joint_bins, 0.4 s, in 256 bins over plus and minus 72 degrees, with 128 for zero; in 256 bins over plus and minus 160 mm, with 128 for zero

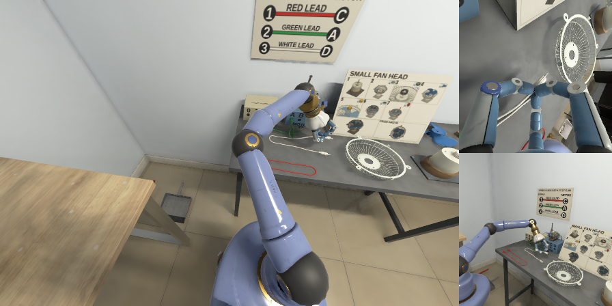R joints -37 68 -90 77 37 72 116, 589 -180 862, -3 -63 -77, -88 -34 32, 4, tips 0 -12 132, 7 4 130, -9 6 133. Torso joints 331. Base. Camera 16 164 1351, 64 11 -76, 17 -99 0

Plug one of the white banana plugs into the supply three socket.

103 118 128 153 132 97 95 0 128 129 128 128 128 128 128 128 128 128 128 128 128
